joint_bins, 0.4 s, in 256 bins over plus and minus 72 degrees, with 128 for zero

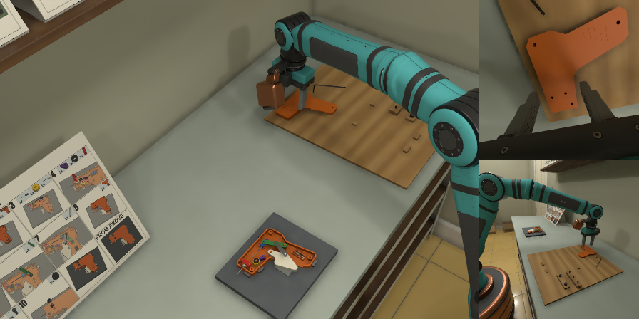R joints 0 24 81 0 75 -107, 887 -1 47, 0 0 -100, -95 -30 0, 59. Camera -66 717 1060, 60 -34 -73, -53 -85 -4

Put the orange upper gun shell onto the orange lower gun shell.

128 129 130 128 125 128 138
